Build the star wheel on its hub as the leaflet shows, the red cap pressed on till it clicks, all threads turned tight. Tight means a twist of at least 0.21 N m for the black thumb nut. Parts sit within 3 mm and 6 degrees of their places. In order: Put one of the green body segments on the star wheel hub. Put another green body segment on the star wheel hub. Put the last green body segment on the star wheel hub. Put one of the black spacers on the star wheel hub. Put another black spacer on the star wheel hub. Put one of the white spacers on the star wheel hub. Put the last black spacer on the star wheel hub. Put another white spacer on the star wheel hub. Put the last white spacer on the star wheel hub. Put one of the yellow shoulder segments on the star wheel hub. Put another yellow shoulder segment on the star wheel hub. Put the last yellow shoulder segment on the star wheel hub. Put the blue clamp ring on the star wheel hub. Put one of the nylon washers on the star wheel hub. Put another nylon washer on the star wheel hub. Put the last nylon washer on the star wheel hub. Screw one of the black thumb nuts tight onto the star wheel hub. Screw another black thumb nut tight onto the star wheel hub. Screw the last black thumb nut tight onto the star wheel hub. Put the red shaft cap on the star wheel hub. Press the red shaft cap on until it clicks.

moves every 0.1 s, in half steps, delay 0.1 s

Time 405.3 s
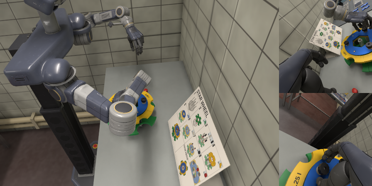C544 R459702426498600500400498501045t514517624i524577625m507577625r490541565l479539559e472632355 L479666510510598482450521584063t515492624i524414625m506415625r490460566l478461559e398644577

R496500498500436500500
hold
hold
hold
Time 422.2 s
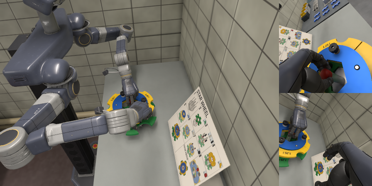C544 R485666379509598519542479588063t515508624i523586625m507585625r490540566l479539560e398622325 L467705444501600500470500595016t518467624i525438624m506435624r490457556l478458551e462656547

L501504504
L501502504
hold
hold
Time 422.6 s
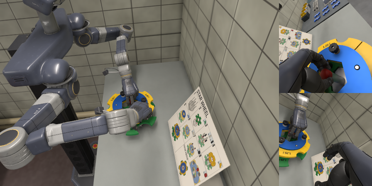C544 R485666379509598519542479588063t515508624i523586625m507585625r490540566l479539560e399622325 L467705444501600500470500595016t518467624i525438624m506435624r490457556l478458551e461656547

Lt500473489i497513496m500514495
Lt500491497i499504498m500505498
Lt500501500i500499500m500499500
Lt500502500i500498500m500498500
Lt500503500i500497500m500497500
L498502504t500503500i500496500m500496500
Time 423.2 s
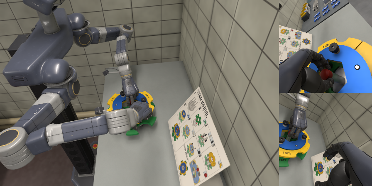C544 R485666379509598519542479588063t515508624i523586625m507585625r490540566l479539560e399622325 L467705444501600500470500595021t519470624i525436625m506433624r490457556l478458551e461656547

Lt498511500i500490500m500490500r500502504l500502504
Li499490501m500493501r500501504l500501503
Lt497507501i499495501m500498501r500502507l501502506
Lm500501501l501500503
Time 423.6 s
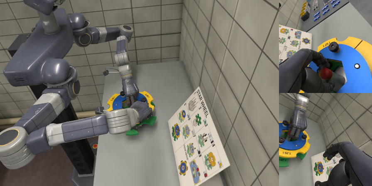C544 R485666380509598519542479588063t515508624i523586625m507585625r490540566l479539560e398622325 L468705444501600501470500595038t517479624i525426625m506425624r490459559l478460554e461656547

Lt499500500r500500504l500500503
L498498501r500500502l500500502
L498496501r500500502
hold
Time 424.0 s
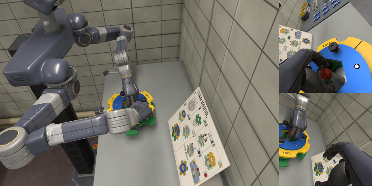C544 R485666379509598519542479588063t515508624i523586625m507585625r490540566l479539560e398622325 L467705444501600500470500595040t516481624i524426626m506426625r490459564l478460558e461656547

L497492502r500500501l501500501
L497476502e507482500
L497462502e511472502
L498462501l500501501
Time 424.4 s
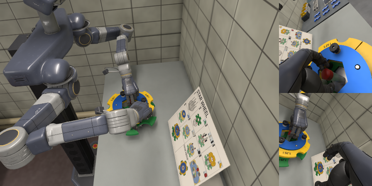C544 R485666379509598519542479588063t515508624i523586625m507585625r490540566l479539560e398622325 L467703444501600500470500595040t516481624i524426626m506426625r490460566l479460559e462655547

L498470501
L496484501
hold
hold
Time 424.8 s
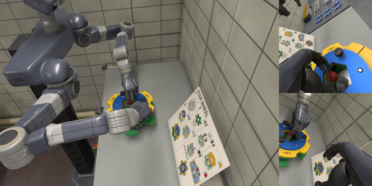C544 R485666379509598519542479588063t515508624i523586625m507585625r490540566l479539560e398622325 L467696444501600500470500595040t516481624i524426626m506426625r490460566l478461560e464651547

hold
Lt499496500i500506500m500505500
hold
Lt500496500i500506500m500505500
Lt500496500i500506500m501505500
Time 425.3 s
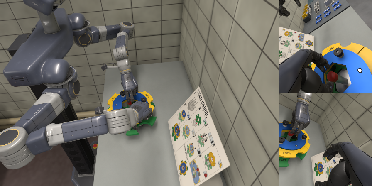C544 R485666379509598519542479588063t515508624i523586625m507585625r490540566l479539560e398622325 L467696444501600500470500595032t515477624i524431626m506430625r490460566l478461560e464651547

Li500506500m501505500
Lt500496500i500506500m500505500
Lt500496500i500506500m500506500
Lt500496500i500506500m500506500
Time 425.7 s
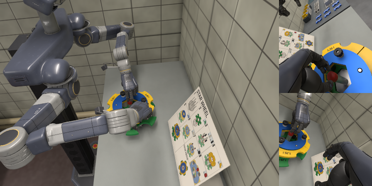C544 R485666379509598519542479588063t515508624i523586625m507585625r490540566l479539560e398622325 L467696444501600500470500595021t515473624i524438626m506436626r490460566l478461560e464651547

Lt500496500i500506500m500506500
Lt500496500i500507500m500506500
Lt500496500i500507500m500506500
Lt500496500m500506499
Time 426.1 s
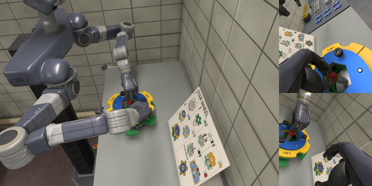C544 R485666379509598519542479588063t515508624i523586625m507585625r490540566l479539560e398622325 L467696444501600500470500595009t515468624i524445626m506444626r490460566l478461560e464651547

Lt500495500i499503499m500505499
Lt500495500m500503500
L499502503t500495500
L499508503t500495500
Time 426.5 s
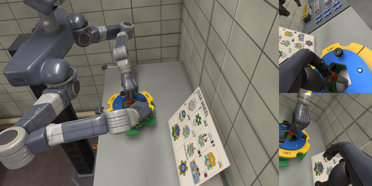C544 R485666379509598519542479588063t515508624i523586625m507585625r490540566l479539560e398622325 L467696444501600500470500595000t515463624i523450625m507449625r490460566l478461560e464651547

L498514501t500495500
L497514502t500496499i500502499m500502499
L497512502t501484494i498508497m499508496r500500498l501499498
L497516502t502480491i497510496m499509495r500500497l501499497
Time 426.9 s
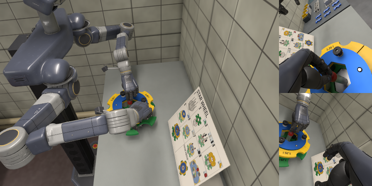C544 R485666379509598519542479588063t515508624i523586625m507585625r490540566l479539560e398622325 L468698444501600500470500595000t515459625i524450625m507450625r490460566l478461560e463652547

L498522504t501489496i499505499m499505498
L499526506t501494498i500503499m499503499r500500497l501500497
L500528507r500500497l500500498
L497528507r500499498
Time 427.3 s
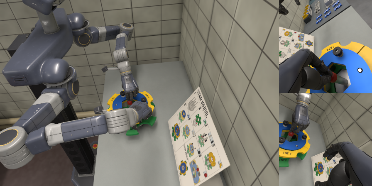C544 R485666380509598519542479588063t515508624i523586625m507585625r490540566l479539560e399622325 L468699443502600499470502595000t515460624i523453624m506452624r490460562l479460556e463653547

L497522507r500499500
L497512507r500500501l500500501
L497500507
L497486507r500500501
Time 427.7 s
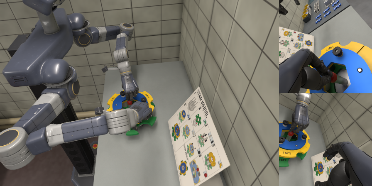C544 R485666379509598519542479588063t515508624i523586625m507585625r490540566l479539560e399622325 L468699443501600500470500595000t514460624i523454624m506452624r490459562l478460556e463653547

L496480505t501493498i500499500m500500499r500500501l501500501
Lt501492498r500500501
Lt501491497i499500500m500501499
Lt502489496i499501499m500503499
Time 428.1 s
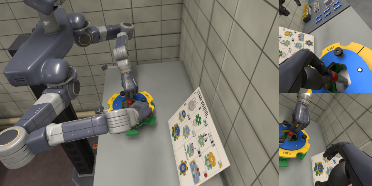C544 R485666380509598519542479588063t515508624i523586625m507585625r490540566l479539560e398622325 L467697444501600500470500595000t514460624i523453624m506451624r490459563l479460557e463652547

Lt502488496i499502499r500500499l500500499
Lt502486495i499504498m500505498
Li500501499
Lt502495497i501494501m500497499r500500501
Lt501512500i502482502m500482502r500500502l500500502
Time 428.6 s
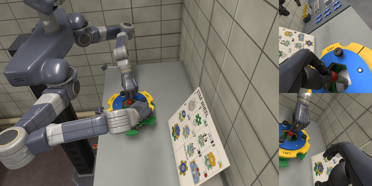C544 R485666379509598519542479588063t515508624i523586625m507585625r490540566l479539560e398622325 L467697444501600500470500595000t514459624i523453625m506452625r490459562l479460556e464652547

Lt500524501i502475502m500476502l501501503
Lt499524501i501477500m500479501r500500502
Lt500514500i499485498m500487499r500500502l500500502
hold
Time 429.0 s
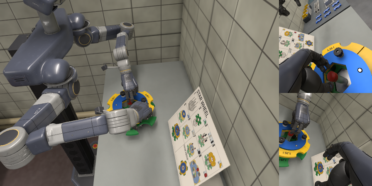C544 R485666379509598519542479588063t515508624i523586625m507585625r490540566l479539560e398622325 L467697444501600500470500595038t514480625i525427627m506428626r490459565l479461559e464652547

Li499498499r500500501
hold
hold
hold
L499510503
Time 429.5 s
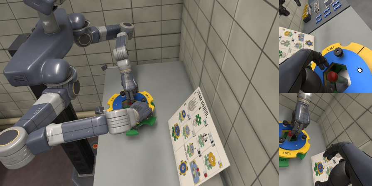C544 R485666379509598519542479588063t515508624i523586625m507585625r490540566l479539560e398622325 L467697444501600500470500595044t515483624i524424625m506423625r490459566l478461560e464652547

L498522501e497506502
L497526502
L497522502
L499516503
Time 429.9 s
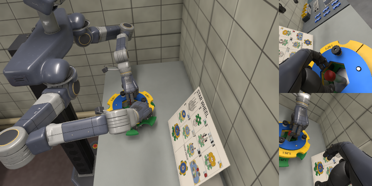C544 R485666379509598519542479588063t515508624i523586625m507585625r490540566l479539560e398622325 L467701444501600501470500595044t515483624i524424625m506423625r490459566l478461560e463653547

L498508501
hold
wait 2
Lt500495500i500504500m500505500
hold
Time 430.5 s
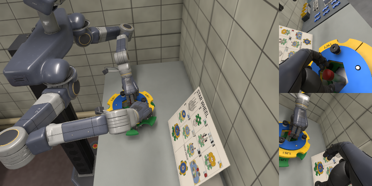C544 R485666379509598519542479588063t515508624i523586625m507585625r490540566l479539560e398622325 L467703444501600500470500595044t515483624i524424625m506423625r490459566l478461560e462654547

Lt500495500i500504500
Lt500496500i500504500m500505500
Lt500497500i500504500
Lt500497500i500504500m500505500
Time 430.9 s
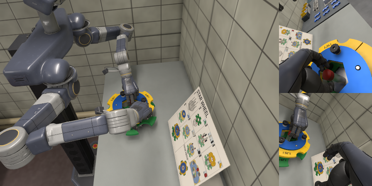C544 R485666379509598519542479588063t515508624i523586625m507585625r490540566l479539560e398622325 L467703444501600500470500595033t515477624i524429625m506429625r490459566l478461560e462654547

Lt500496500i500504500m500505500
Li500504500m500499500
L498500504t500496500i500502500m500499500
Lt500496500i500499500
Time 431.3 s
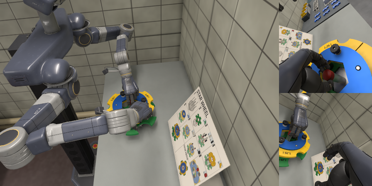C544 R485666379509598519542479588063t515508624i523586625m507585625r490540566l479539560e398622325 L468703444501600500470500595025t515473624i524433625m506433626r490459566l478461560e462654547

Lt500496500
Lt499500500i500502500m500501500
Lt501487496i499510498m500508497r500500499l501500499
Lt503473489i498517495m500516494r500500497l501500497
Lt505463482i497521492m499520491
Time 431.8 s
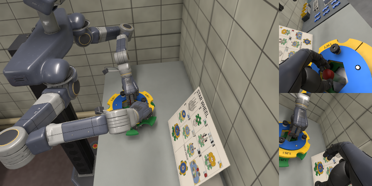C544 R485666379509598519542479588063t515508624i523586625m507585625r490540566l479539560e398622325 L467703444501600500470500595021t515469624i524433626m506433625r490459565l479461559e462654547

Lm499518492r500500497l501500497
Li497521492m499519492r500500497l501500497
hold
Lr500500497l500500498
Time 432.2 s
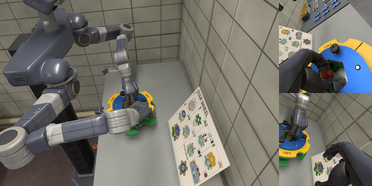C544 R485666379509598519542479588063t515508624i523586625m507585625r490540566l479539560e398622325 L467703444501600500470500595019t515468624i525435625m505434625r490460561l479461555e462654547

Ll500500498
Lr500499497l500500498
hold
L498496501
Lr499499498l500499499
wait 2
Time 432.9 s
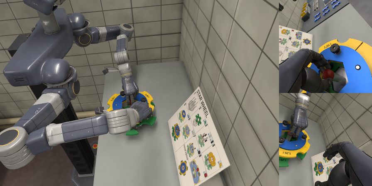C544 R485666379509598519542479588063t515508624i523586625m507585625r490540566l479539560e398622325 L467703444501600501470500595018t515468624i526435625m505434625r490458557l479460552e462654547

Lt502481493i497511497m500510496
L498494501t500501500i500501500m500501500r501500501l500501501
Lt500501500i500499500m500499500
Lt500502500i500497500m500497500
L497496502t500502500i500496500m500496500
L497492502t500509500i500492500m500492500r499501502l501500502
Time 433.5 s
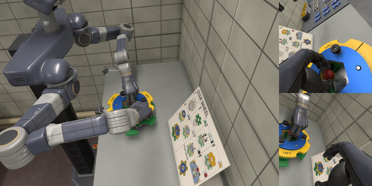C544 R485666379509598519542479588063t515508624i523586625m507585625r490540566l479539560e398622325 L468702444501600500470500595024t515471624i526433625m505432625r491458557l478461552e462654547

L496474505t500517500i499485500m500485500l500500503
L499454513497498499500t500519500i499485500m500485500r500501506l501501503
L506448542496496498500t500513500i498490500m501491500l500500502
L510448573493494497500t500506500r500501503l501500502e440470576
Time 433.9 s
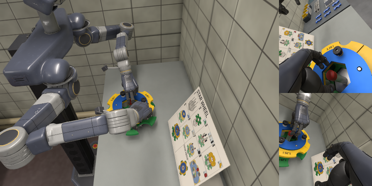C544 R485666379509598519542479588063t515508624i523586625m507585625r490540566l479539560e398622325 L468697445501600500469501595053t515486624i525418626m506417626r490459560l478461555e462652548

L512452595492492498500r500500502
L512454602492492498500r500500502l500500502
L514456601493492497500l500500502
L515458600494492499500r499500502
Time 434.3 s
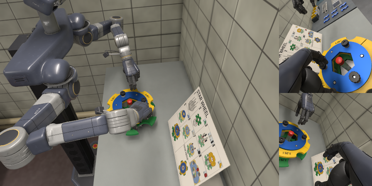C544 R485666380509598519542479588063t515508624i523586625m507585625r490540566l479539560e398622325 L471686463503600494464507593063t515492624i524414626m506415625r491460564l479461557e444647566

L514458598494492499500l500500501
L515458600493492497500r500500501l500500501e396504523
L515458600493490497500e404504515
L514458598493490497500e422506506
